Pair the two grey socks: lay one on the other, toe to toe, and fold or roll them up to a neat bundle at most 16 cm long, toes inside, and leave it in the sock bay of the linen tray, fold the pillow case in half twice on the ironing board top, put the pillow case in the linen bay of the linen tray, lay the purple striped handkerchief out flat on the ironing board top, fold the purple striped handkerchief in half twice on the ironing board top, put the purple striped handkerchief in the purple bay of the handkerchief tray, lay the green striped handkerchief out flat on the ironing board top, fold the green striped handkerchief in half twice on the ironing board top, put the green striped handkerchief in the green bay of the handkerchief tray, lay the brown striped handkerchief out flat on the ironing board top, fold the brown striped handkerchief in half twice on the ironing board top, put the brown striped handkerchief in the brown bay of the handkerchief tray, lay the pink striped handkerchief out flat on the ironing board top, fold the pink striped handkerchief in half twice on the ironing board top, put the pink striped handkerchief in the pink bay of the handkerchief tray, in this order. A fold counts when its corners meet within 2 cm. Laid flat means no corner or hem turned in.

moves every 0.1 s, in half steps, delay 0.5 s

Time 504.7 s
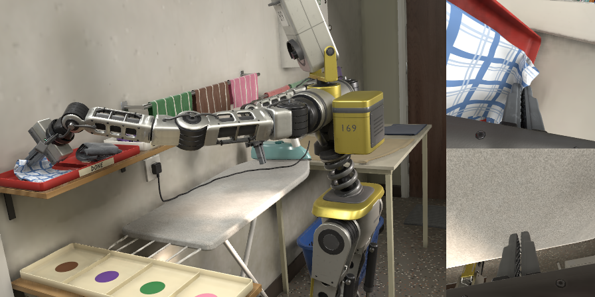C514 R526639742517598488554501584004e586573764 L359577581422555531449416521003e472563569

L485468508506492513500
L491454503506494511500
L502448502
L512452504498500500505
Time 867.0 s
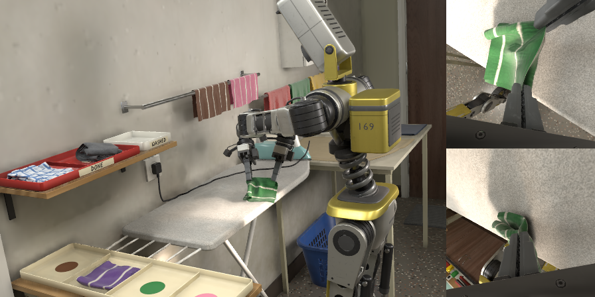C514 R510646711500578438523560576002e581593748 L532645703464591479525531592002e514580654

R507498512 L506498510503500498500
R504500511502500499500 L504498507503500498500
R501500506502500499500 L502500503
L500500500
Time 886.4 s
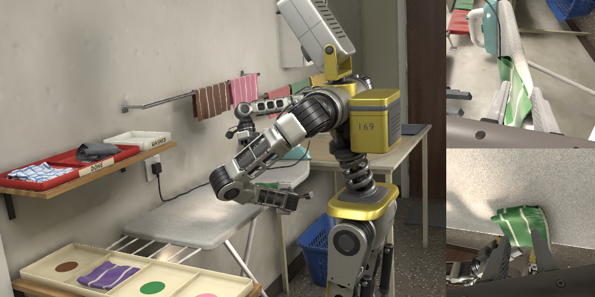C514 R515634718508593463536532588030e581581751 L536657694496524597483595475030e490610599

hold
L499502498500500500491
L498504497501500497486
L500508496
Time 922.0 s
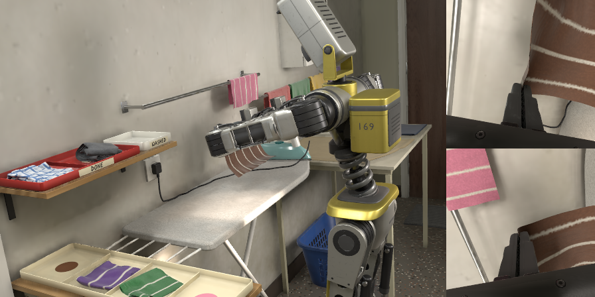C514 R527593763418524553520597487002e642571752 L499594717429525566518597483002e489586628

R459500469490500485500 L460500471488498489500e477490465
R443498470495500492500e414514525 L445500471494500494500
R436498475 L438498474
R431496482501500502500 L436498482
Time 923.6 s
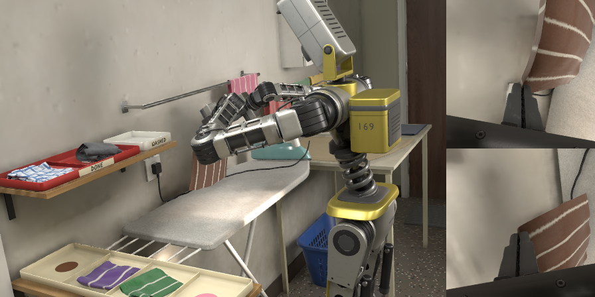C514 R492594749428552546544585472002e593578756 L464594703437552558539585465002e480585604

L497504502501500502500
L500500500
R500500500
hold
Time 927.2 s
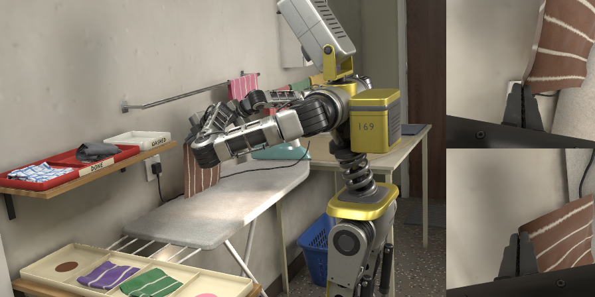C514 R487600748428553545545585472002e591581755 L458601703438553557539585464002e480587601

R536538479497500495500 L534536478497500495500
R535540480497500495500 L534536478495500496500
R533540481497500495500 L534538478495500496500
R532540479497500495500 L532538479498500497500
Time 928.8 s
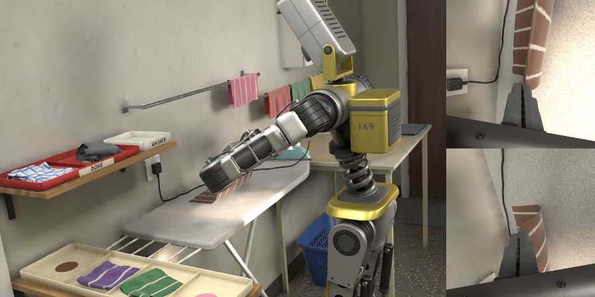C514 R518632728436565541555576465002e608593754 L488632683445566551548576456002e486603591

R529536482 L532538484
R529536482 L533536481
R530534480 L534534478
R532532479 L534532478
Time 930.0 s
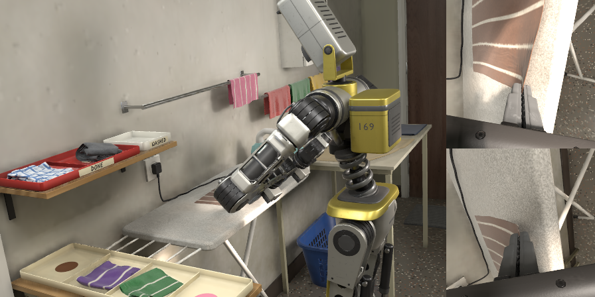C514 R536653717437567540556575465002e616603750 L508653672445567550549574454002e495616586

R507498500499502498510 L500498493
R504496502500500500505 L500498496
hold
hold
hold
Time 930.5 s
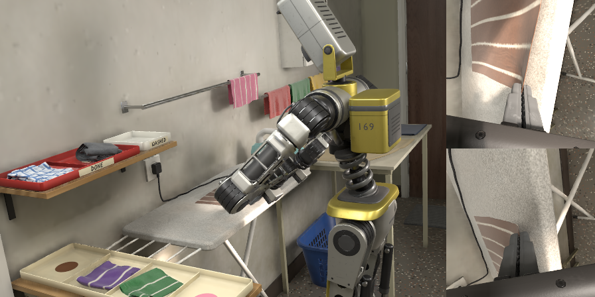C514 R537653717437567540557574464002e617602750 L508653671445567550550574455002e495615585

R511500502 L503498491500500500503
R524500508499500498507 L506496477499500498507
R534496516496500493500 L503494460494500494500e492484472
R534492523492500488504 L498492453490498488504
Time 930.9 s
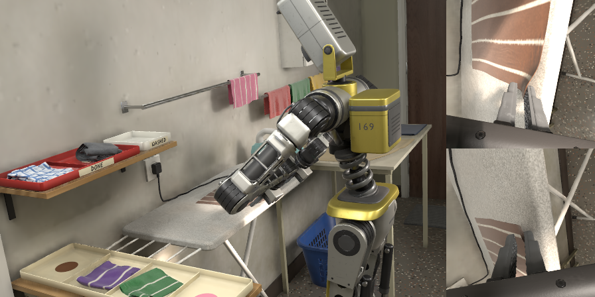C514 R538653717438567540557574464013e617602750 L508653670445567550550574455012e495615584

R522484524488500482500 L490484466486496483500
R510476520485500476503e504454517 L484476482483494478504
R496470519484500475500 L481468496482494476500
R486466519484500475503 L477464505482494476503
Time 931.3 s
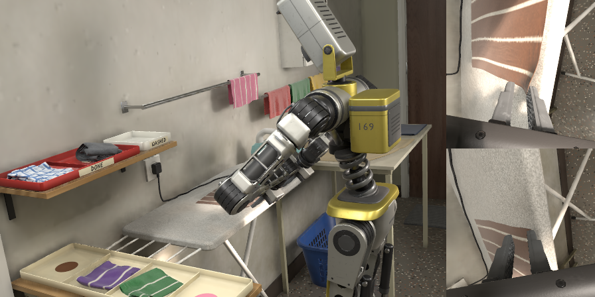C514 R542653718438568539558573463020e622598751 L508652666446568550551573455019e494614581

R480468517484500475500 L474468512480494477500
R476472518484500475500 L473476517480494477500
R470478517485500476500 L472482523483494478500
R464482511486500478504 L471484526484494479504
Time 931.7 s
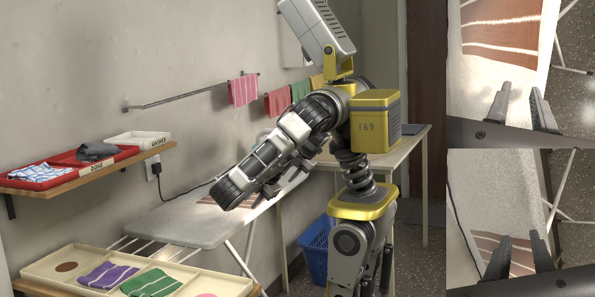C514 R546649723449580532567560457027e624589755 L506648660455580540562560449027e490608579

R462486511488500477500 L470486531484496479500
R458490513486500478500 L470488534485496481500
R455498512488500482500 L470494531486496483500
R455504512489500483503 L472500530489496483500
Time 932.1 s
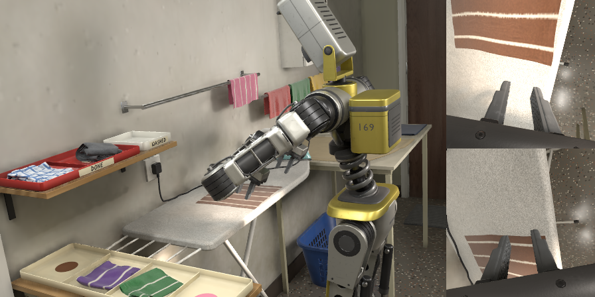C514 R541642727466591522577541451030e617584757 L500641663469591526573540445030e486603586

R457510511489500483500 L473506532490496485500
R454512510490502485500 L474514533489496486504
R454514510491502487500 L474518533490496488500
R457514511492500488500e447498484 L476520530492496488500
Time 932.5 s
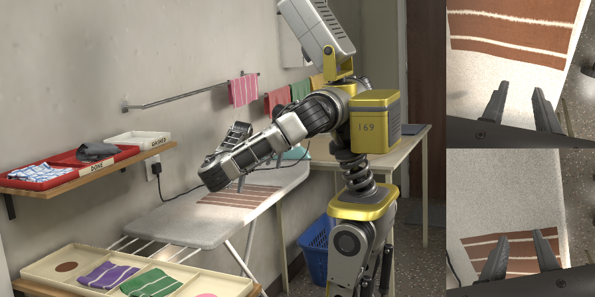C514 R532639730481598512582522448034e604584757 L493639670483598514580522444034e484600595

R467514507495500492500 L483516521495498492500
R477510505497500495504 L490510514497500495500
R489506502 L495506508
R496500500500500500497 L499502503
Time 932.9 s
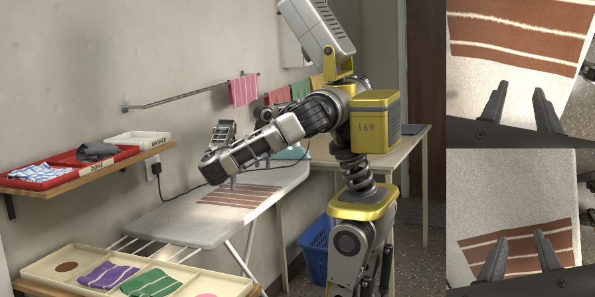C514 R522641732494600504584507446037e592585754 L487641677494600504583507445038e485599605

R500500500
hold
hold
hold
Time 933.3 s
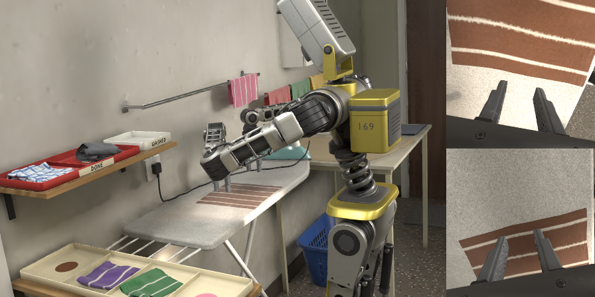C514 R515644734500600500584499446041e585585752 L484644681501600500584499446038e486598610

R498506501 L501504502
R496512500500500500504 L504512502498498501504
R494518499 L507520503
R496524498503500501500 L507524503
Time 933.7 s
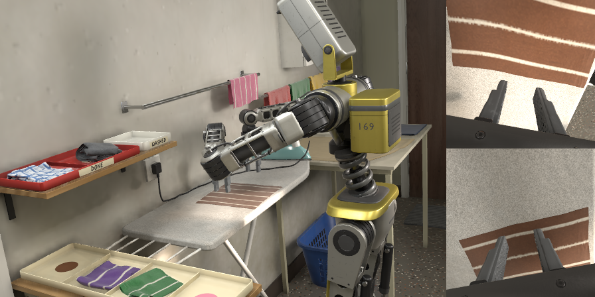C514 R515644734500600500584500446038e585585752 L484644681500600500584500446038e486598610

R497526499 L507524503
R497528499 L507526503
R499528498500498500500 L505526504
R499526498500498500503 L502526503500500500503
R499520498 L502520503
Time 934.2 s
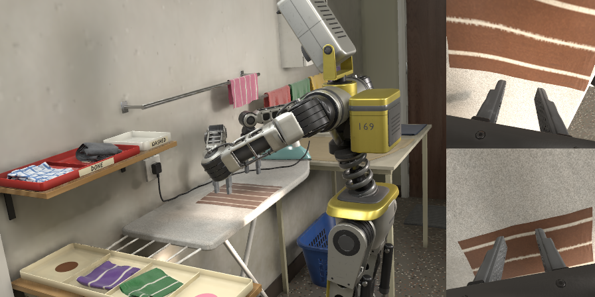C514 R514647734500600500584500446042e584587751 L485647682500600500585500447042e487600610

R499514498500500500495 L501514502500500500495
hold
L500502500
hold
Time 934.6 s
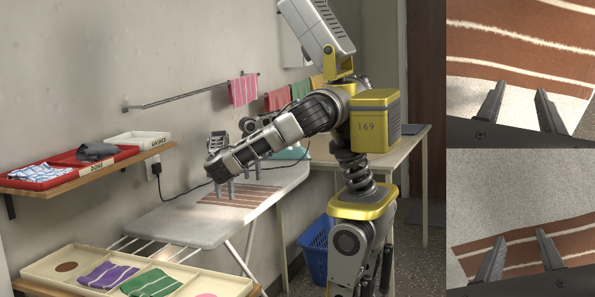C514 R514653734500600501585500447043e583590750 L486653683500600500585500447043e488602611

hold
hold
hold
R499500498 L498502501
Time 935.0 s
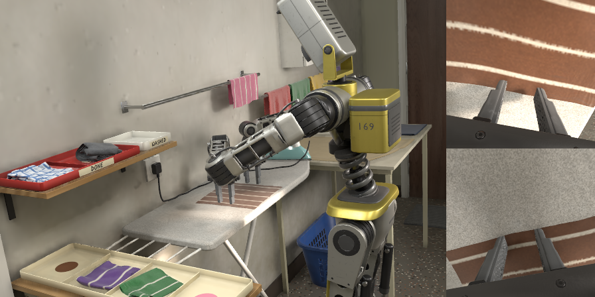C514 R514656733500600501585500447040e583591749 L486655683500600500585500447040e489603611

R500502496 L498504501
R500506493 L500504500500502500500
R500508496 L500506500
R500508500 L500506500
R501508502 L500508500
R500506500 L500508500
R500506500 L500508500
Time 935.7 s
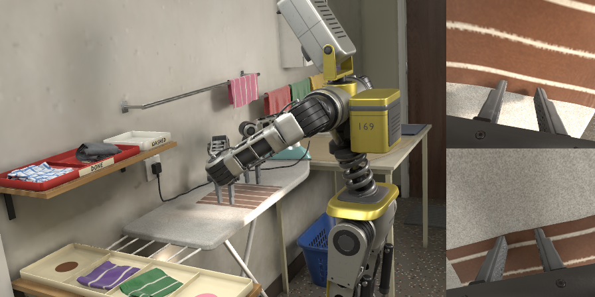C514 R514656733500600501585500447040e583591749 L486656683500600500584500446040e489603611

R500498500 L500498500
hold
hold
hold
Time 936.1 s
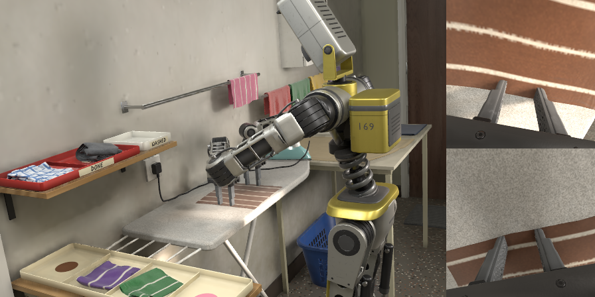C514 R513657732500600501585500447040e583591749 L486657683500600500584500446040e489603611

hold
hold
R500498500 L500498500
R500500500 L500500500
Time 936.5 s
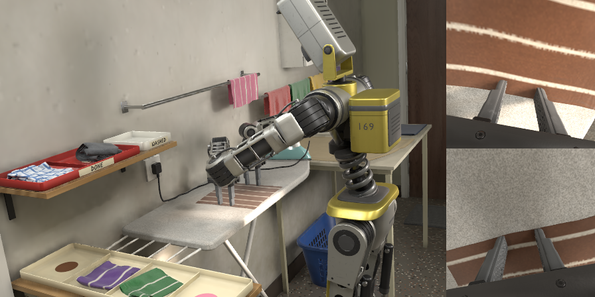C514 R513657732500600501585500447040e583591749 L486657683500600500584500446040e489603611

R500504500498502501500 L500504500
R500508500 L500508500
R501508502500500500493 L500508500500500500493
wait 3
R499508503500500500494 L500508500500500500494
hold
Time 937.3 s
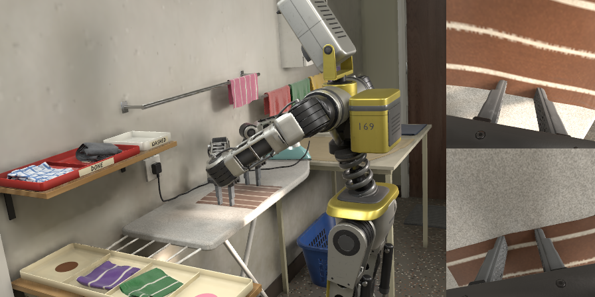C514 R513657732499600500584501446040e583592749 L486657683500600500584500446040e489603611

R500508500502500499494 L500508500500500500494
hold
R500508500500500500494 L498508501500500500494
hold
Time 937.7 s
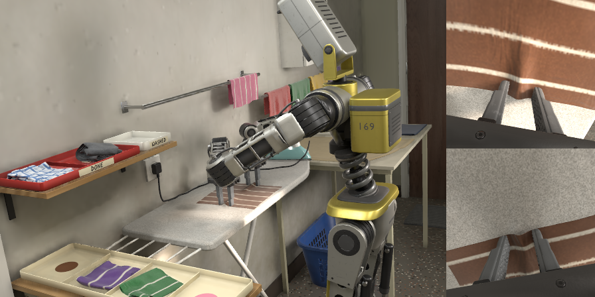C514 R514657732500600500584500446027e583592749 L486657683500600500584500446028e489603611

R501506502500500500494 L498508501500500500494
hold
R499508503500500500497 L499508498498500501497
L499506498
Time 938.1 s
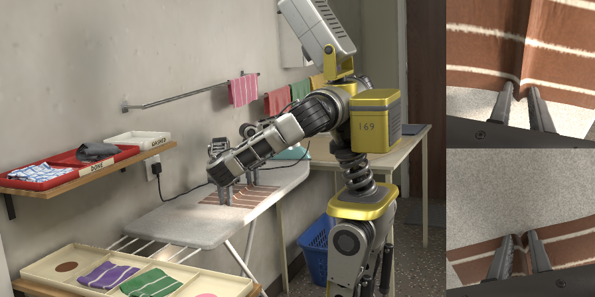C514 R514657732500600501584500446016e583592749 L486657683500600500584500446016e489603611

R500508500499500498495 L500506500500500500495
L500508500
hold
R499506503
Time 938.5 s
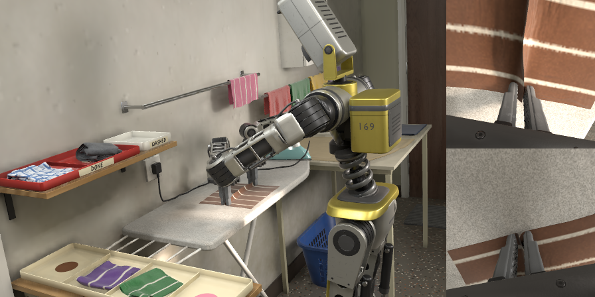C514 R514657732500600500584501446005e583592749 L486657683500600500584500446006e489603611

hold
R500508500
hold
hold
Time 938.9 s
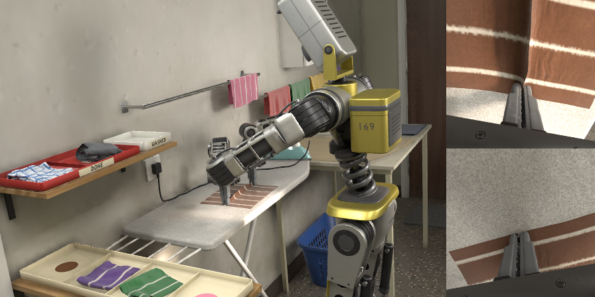C514 R514657732500600500584500446002e583592749 L486657683500600500584501446002e489603611

R504498500 L499498498
R508486497 L499486498
R510470493 L502470499
R512460490 L504460500
R515460490502498499500 L503460498
R515460490 L503462498499500498500
R515460490 L507460496
R515460490 L515458493
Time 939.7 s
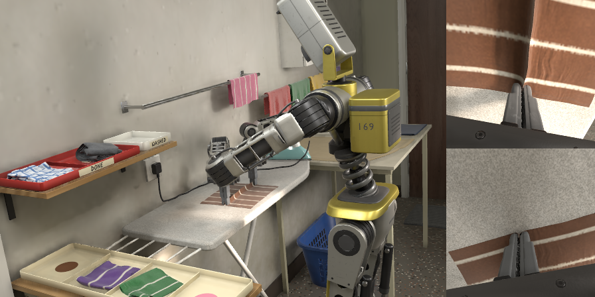C514 R515655732500600500584500446002e584591750 L486655683500600500584500446002e489602611

R516462487 L515460490
R516464487 L515464490e487478494
R518464488 L518466488e483468492
R520464487 L522466483e484466489
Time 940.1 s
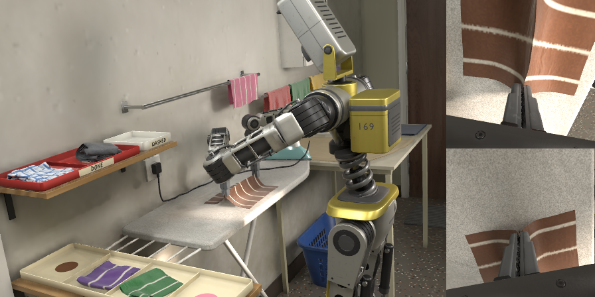C514 R518646730500600501585500447002e587587752 L487646683500600500584500446002e487599611

R524468485501500502500 L525468484500500500500e485466488
R527470483 L528472484501500502500e486466490
R530472483501500502500 L529472482502500503500e488468489
R531474482502500503500 L530474480
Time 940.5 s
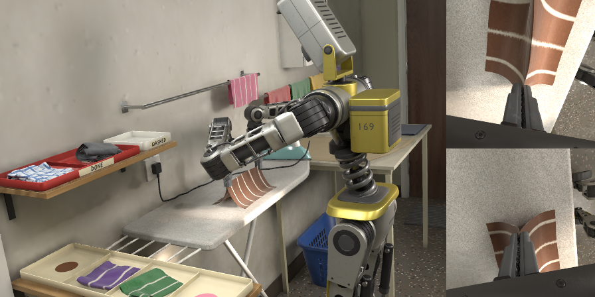C514 R521638727500600501585500447002e589584753 L491638680500600500584500446002e484595609

R532476479 L532478479501500502500e492478491
R532480479501500502500 L534482478502500503500e491470489
R534486478502500503500 L535486477502500503500
R535492477502500503500 L537492476502500503500
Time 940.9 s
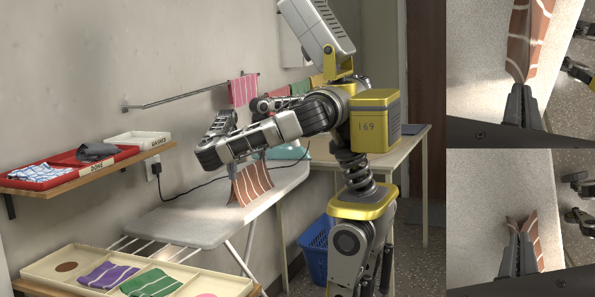C514 R527630724499600501585502447002e593581755 L496631677499600501584501446002e481587607

R535498477502500503500 L540498477502500503500
R536502479503500505500 L538502478503500505500e498488497
R538506478 L538506478e496478498
R536512479 L535512477
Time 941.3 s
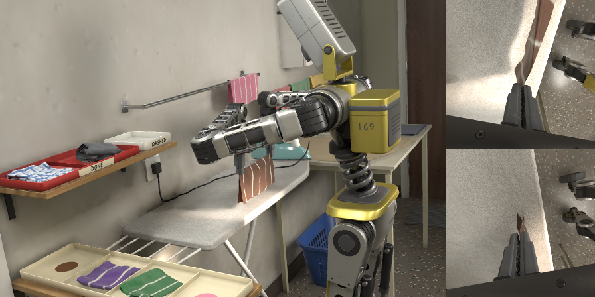C514 R534625719496600503585505447002e597580756 L504626672496600502584505446002e479583604

R529522482497500495500 L529520482497500495500
R517528486493500490500 L518526488493500490500
R496528500492500488500 L498524501492500488500
R476524515492500488500 L482520512492500488500
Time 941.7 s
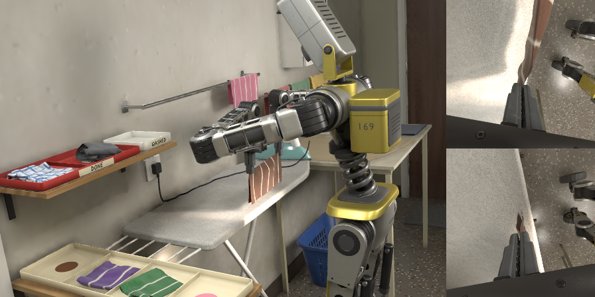C514 R542625714493600505584509447002e602580757 L512626667493600505584509447002e479581603

R468518521493500490500 L470516520493500490500
R467510519493500490500e473498496 L466512522493500490500
R469508518493500490500 L465510523493500490500
R469508518493500490500 L463510524493500490500
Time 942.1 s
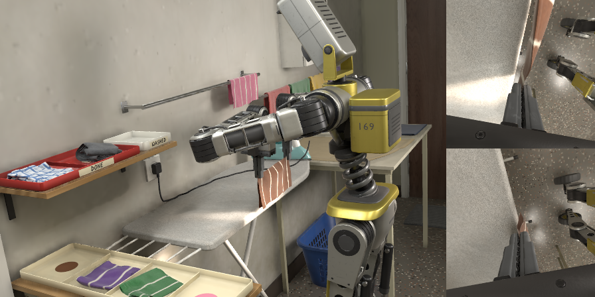C514 R547630711497600502585503447002e603583757 L518630663497600501584503446002e479584603

R470514520495500492500 L466518522495500492500
R470520520496500493500 L467524519496500493500
R470526520496500493500 L470526517496500493500
R471528518496500493500 L472526516497500492500
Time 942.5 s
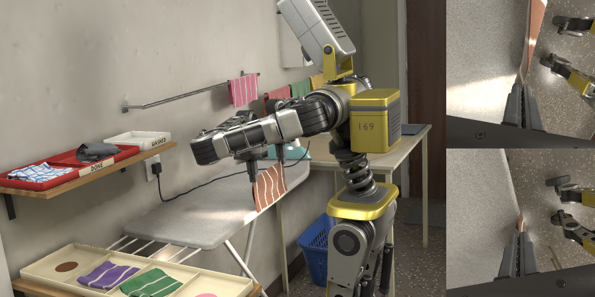C514 R541633715506600497584493447002e597583756 L511633668506600496584493447002e480585604

R473528517496500493500 L472528516496500493500
R475530516497500495500 L473530517497500495500
R476530518498500497500 L476532515498500497500
R476530518498500497500 L477532512498500497500
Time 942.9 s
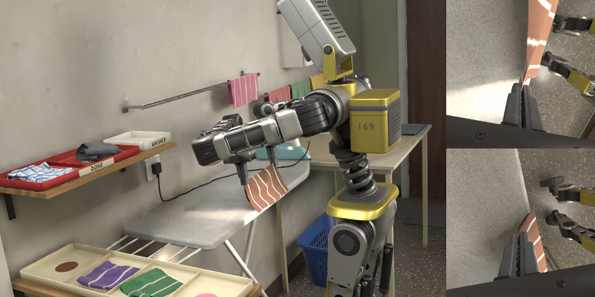C514 R534637719513599492584485447002e591585754 L503638672513599491584485447002e481586607

R475532516498500497500 L475530514498500497500
R475534516498500497500 L473532517498500497500
R475532516498500497500 L474532519498500497500
R475528516497500495500 L476530518497500495500
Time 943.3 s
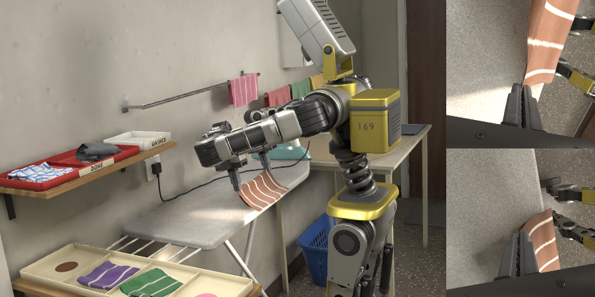C514 R528644723518598489583479448002e586588751 L497644676518598489582479448002e483589611

R478520514 L481520515
R485512510499500498500 L488512510499500498500
R493506504 L494506506
hold
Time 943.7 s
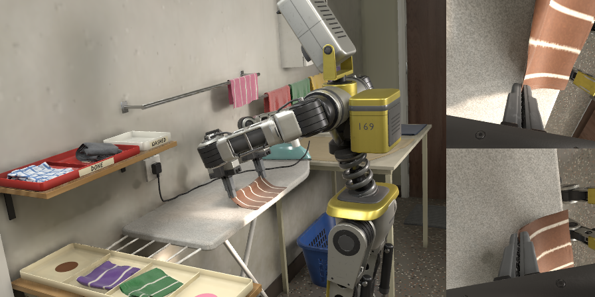C514 R522651727521597487582476448002e580590748 L492651679521597486582475448002e485591616

hold
hold
R496496500501500497514 L497496499500500500514
R492494503501500497518 L494492502500500500518
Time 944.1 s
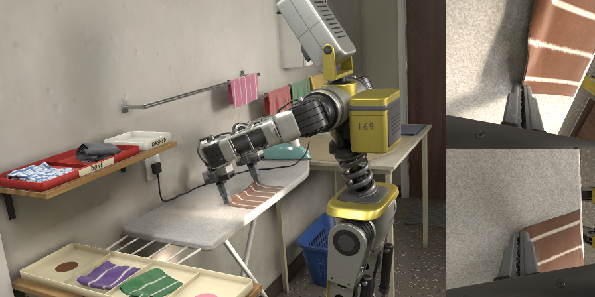C514 R518655730523596486581473449002e576591746 L488655682523596485581472449002e487592620

R492494503 L493492504
R493496504500500500510 L493494504502500499510
R493496504 L493496504
R493496504 L493496504
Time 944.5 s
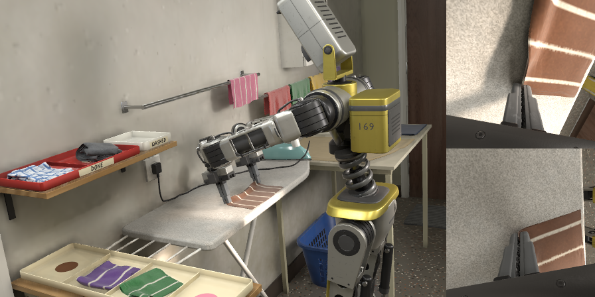C514 R518655730524596486581472449014e576591745 L488655682523596485581472448011e487592620

hold
R498498501
hold
R500500500500500500505 L500500500500500500505
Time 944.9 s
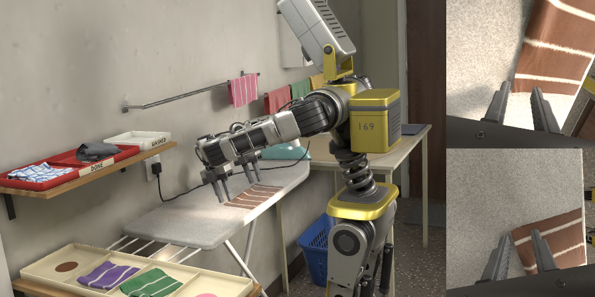C514 R516654731524596486581472449030e574591744 L486654683524596486581472448030e487591621

hold
R500500500500500500497 L500500500498500501497
hold
L500500500500500500500
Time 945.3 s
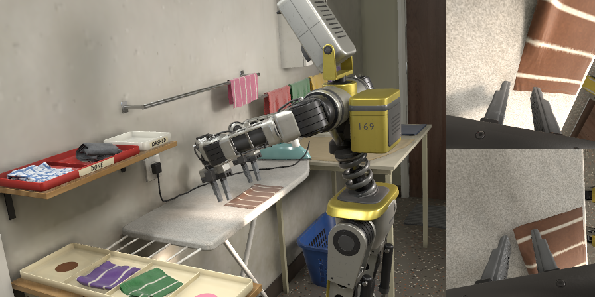C514 R516653731524596486581472449030e574590744 L486653683524596486581472448030e487591621

hold
hold
R500486504498500501500 L496484498
R503470508499502503505 L495468496501500502500e489478490
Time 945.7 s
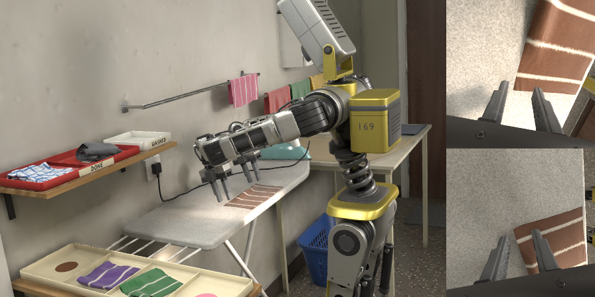C514 R516653731524596486581472449032e574590744 L486653684523596485581472448032e487591622

R505464504506502513500 L501460494508500512505
R505464497515500524503e543478529 L512462492514500522503
R507470493517500527500 L521468491517500527500
R506478491516498525500 L526476488516498525500
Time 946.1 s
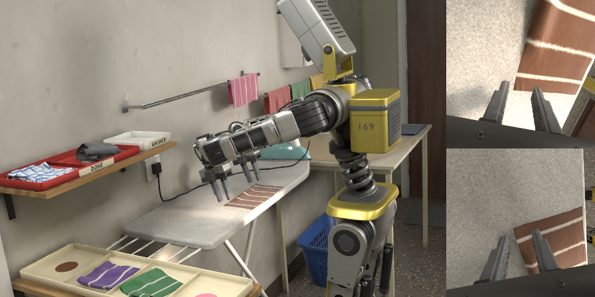C514 R516652731524596485581472449032e574590745 L486652683523596485581472448032e487590621

R503486491509488518500 L527488490514488517500
R501492490501476509500 L526496493509478511500
R496496491497470502500 L524500494505470504500
R495496489496468500504 L527502497506468501500
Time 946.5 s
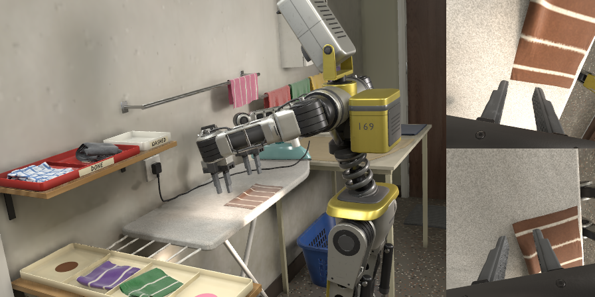C514 R517644731509599494584489446035e582586750 L488644682509599494584489447035e482586613

R493496485494468499500 L528502499504468500500
R493496485494468499500 L529500500504466500500
R493496485494466499500 L532500501506466501500
R492496484494466499500 L530498502506468501500
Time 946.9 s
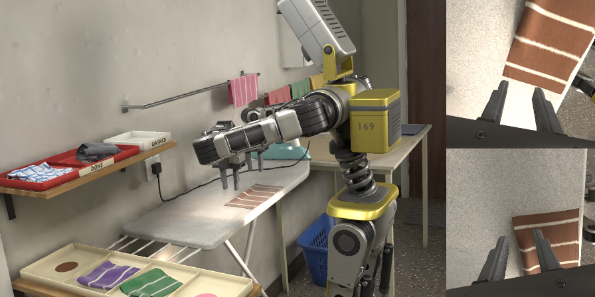C514 R517642729501600498592499460035e585585752 L494642680499600503592502460035e481586608

R491496482497468499500 L530498502506468501500
R492498484497468499503 L531500504506466501504
R492498484494466499500 L530500507506466501500e505506511
R492498484494466499500 L527498509506466501497
